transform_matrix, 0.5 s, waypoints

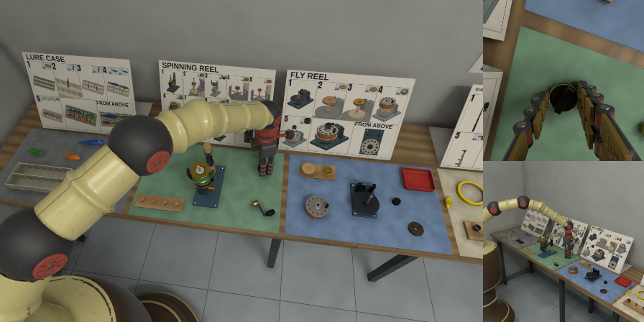R 492 -623 27, 0 0 -100, -100 -6 0, 40. Base. Camera -58 -470 932, 54 -7 -84, -17 -99 -2
matrix: 0.062 -0.998 0.002 0.492 -0.998 -0.062 -0.005 -0.623 0.005 -0.002 -1.000 0.027; gripper: 0.040
base: 0.000 0.000 0.000

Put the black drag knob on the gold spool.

matrix: 0.163 -0.931 -0.327 0.475 -0.912 -0.015 -0.411 -0.546 0.377 0.365 -0.851 0.147; gripper: 0.031
